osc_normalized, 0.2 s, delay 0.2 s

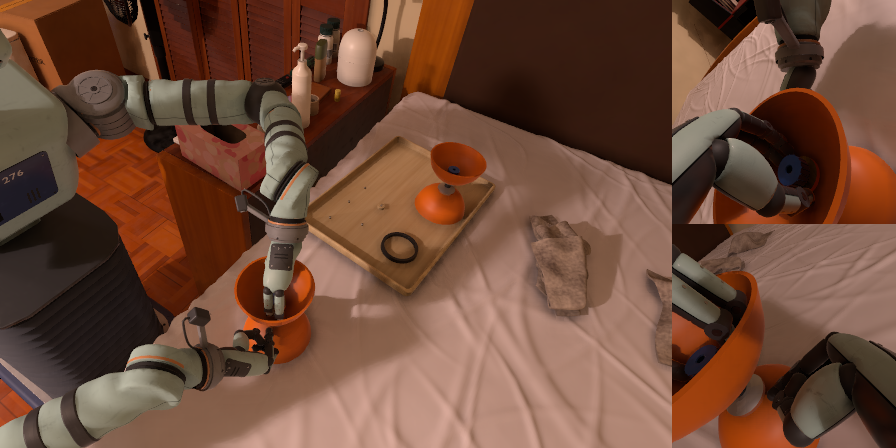R 620 111 54, -27 85 -45, 94 13 -33, 0, tips 18 37 67, 14 40 105, 5 37 62. L 614 147 111, -1 1 -100, -51 86 1, 34, tips 12 -16 105, 18 -63 105, 3 -62 105. Base. Camera 837 -127 687, -29 61 -74, 85 52 9

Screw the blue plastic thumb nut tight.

[0.000, 0.000, 0.000, 0.000, 0.000, 0.000, 1.00, 0.000, 0.000, 0.000, 0.000, 0.000, 0.000, 0.000, 0.000, 0.000, 0.004, -0.005, 0.001, 0.001, 0.009, 0.603, 0.14, 0.000, 0.000, 0.000, 0.000, 0.000, 0.000, 0.000, 0.000, 0.000, 0.000, 0.000, 0.000]
